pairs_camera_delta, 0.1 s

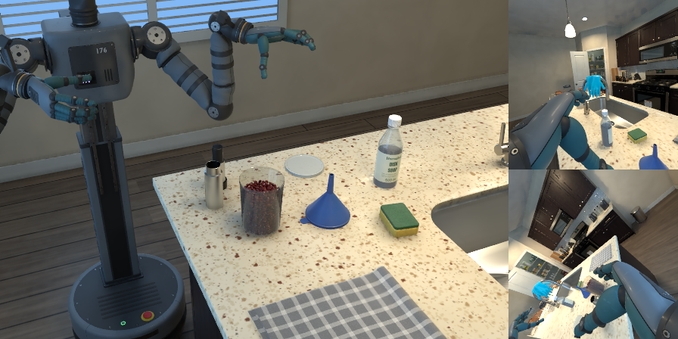R -381 -179 1266, 94 -9 32, 30 65 -69, 96, tips 15 -12 123, 21 106 124, 4 106 125, -13 107 122, -28 104 102. L 90 -279 1429, 49 86 -10, -85 50 15, 96, tips 15 25 116, 21 -119 116, 4 -120 117, -13 -120 114, -28 -116 93. Camera 859, 1 -84 -54

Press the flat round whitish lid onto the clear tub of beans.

R: position x=+0 y=+0 z=+0 rotation rx=+0.0 ry=+0.0 rz=+0.0 | L: position x=+7 y=+14 z=+10 rotation rx=+6.7 ry=+1.9 rz=+5.1 thumb thumb_x=+0 thumb_y=+0 thumb_z=-1 index index_x=+0 index_y=+0 index_z=-1 middle middle_x=+0 middle_y=+0 middle_z=+0 ring ring_x=+0 ring_y=+0 ring_z=+0 little little_x=+0 little_y=+0 little_z=+0
